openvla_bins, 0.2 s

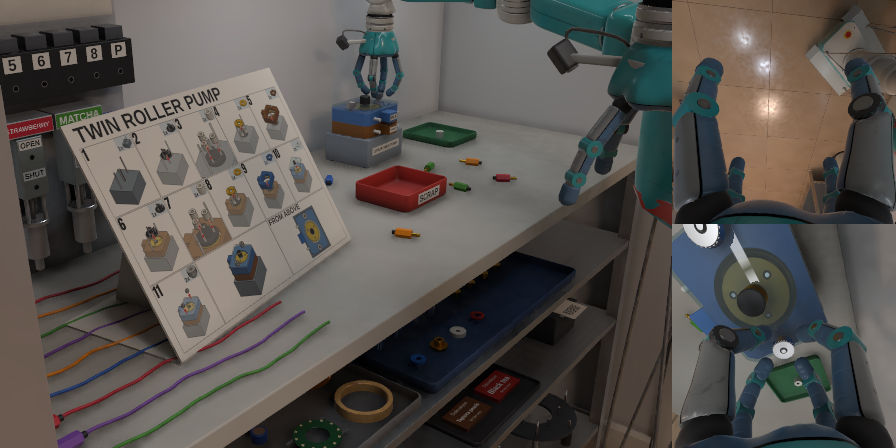R 90 -289 1640, -1 93 38, 32 -36 88, 35, tips 0 -24 123, 24 0 123, 0 24 123, -24 0 123. L 272 -32 667, -1 93 37, -19 -37 91, 126, tips 0 73 123, 73 0 123, 0 -73 123, -73 0 123. Base. Camera 484, 1 -93 -37

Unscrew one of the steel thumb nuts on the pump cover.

128 132 129 128 128 128 70 128 128 128 128 128 128 128 128 128 128 128 128 128 128 128 128 128 128 255 128 128 128 128 128 128 128 128 128 128 128 128 128 128 128
